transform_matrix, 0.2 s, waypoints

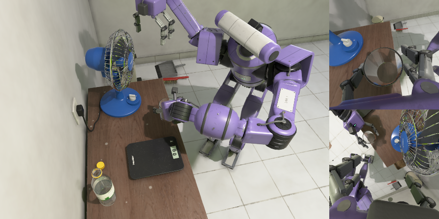R 419 -341 1161, 0 0 -100, 0 -100 0, 128. L 486 -227 856, -47 -58 -67, -77 63 0, 102. Camera 1118 170 1662, -56 -36 -74, -54 84 0
right matrix: 1.000 -0.001 0.000 0.419 -0.001 -1.000 0.000 -0.341 0.000 0.000 -1.000 1.161; gripper: 0.128
left matrix: -0.423 -0.775 -0.470 0.486 -0.515 0.632 -0.579 -0.227 0.746 -0.003 -0.666 0.856; gripper: 0.102

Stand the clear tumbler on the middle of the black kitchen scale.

right matrix: 1.000 0.000 0.000 0.419 0.000 -1.000 0.000 -0.341 0.000 0.000 -1.000 1.161
left matrix: -0.422 -0.777 -0.468 0.487 -0.516 0.630 -0.580 -0.227 0.746 -0.003 -0.666 0.856; gripper: 0.066
